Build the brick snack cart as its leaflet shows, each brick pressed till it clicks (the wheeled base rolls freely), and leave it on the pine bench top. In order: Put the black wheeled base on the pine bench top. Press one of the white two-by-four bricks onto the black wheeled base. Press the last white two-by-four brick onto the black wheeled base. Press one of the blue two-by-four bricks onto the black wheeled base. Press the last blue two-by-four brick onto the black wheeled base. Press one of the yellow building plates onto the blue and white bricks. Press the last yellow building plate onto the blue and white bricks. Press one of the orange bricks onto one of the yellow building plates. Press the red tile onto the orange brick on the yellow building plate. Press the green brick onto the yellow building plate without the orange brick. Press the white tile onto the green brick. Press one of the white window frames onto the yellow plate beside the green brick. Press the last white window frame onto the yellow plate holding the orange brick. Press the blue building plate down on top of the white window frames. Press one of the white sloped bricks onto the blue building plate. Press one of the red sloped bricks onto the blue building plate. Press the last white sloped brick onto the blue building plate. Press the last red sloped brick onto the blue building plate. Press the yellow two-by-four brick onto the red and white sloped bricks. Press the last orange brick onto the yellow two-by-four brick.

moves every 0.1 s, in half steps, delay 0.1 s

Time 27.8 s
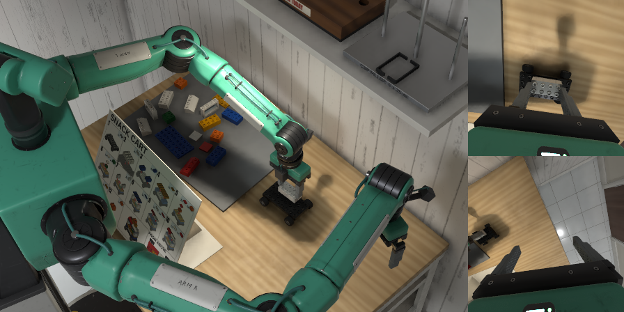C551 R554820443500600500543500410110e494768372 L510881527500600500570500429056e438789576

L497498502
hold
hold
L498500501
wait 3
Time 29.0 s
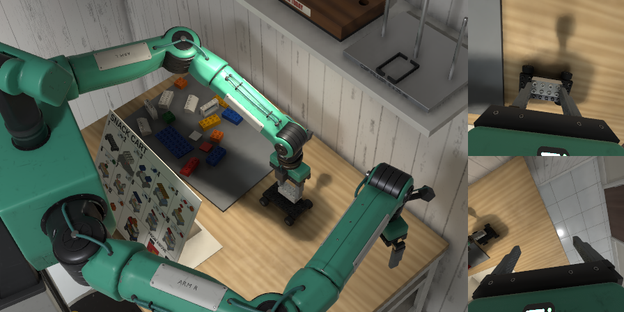C551 R554820443500600500543500410110e494768372 L510883527500600500570500429056e439789575

L496502500
L497502502
hold
L498500501
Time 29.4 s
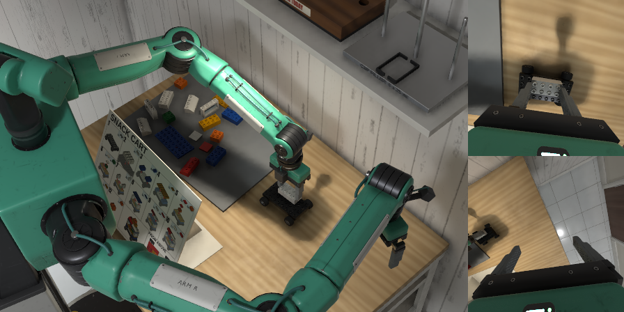C551 R554820443500600500543500410110e494768372 L509883527500600500570500429056e439789575

hold
L498502501500500500507
L498510501
L498522501
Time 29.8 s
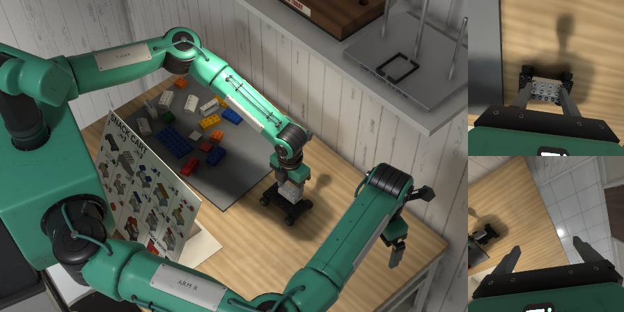C551 R554820443500600500543500410110e494768372 L510883527500600499570500429056e439790575

L497530502
L495536503
L495534503
L495534503
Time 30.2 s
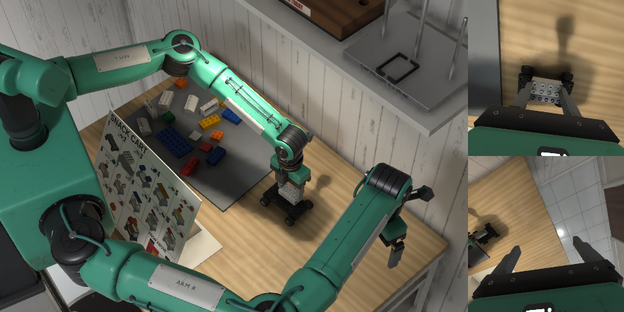C551 R553820443500600500543500410110e494768372 L510885527500600500570500429057e439791574

hold
hold
hold
L493534504500500500500
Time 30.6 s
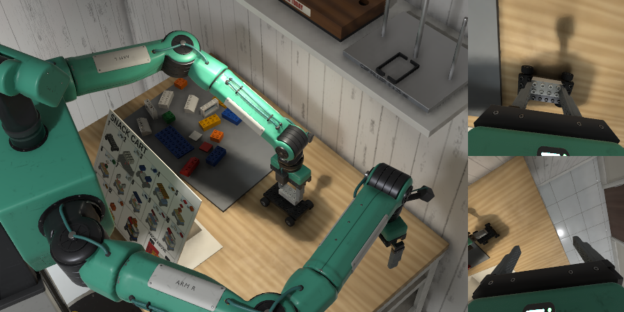C551 R553820443500600500543500410110e494768372 L510885527500600500570500429057e439791574

hold
hold
L491514505500500500490
L492496507
L495494503
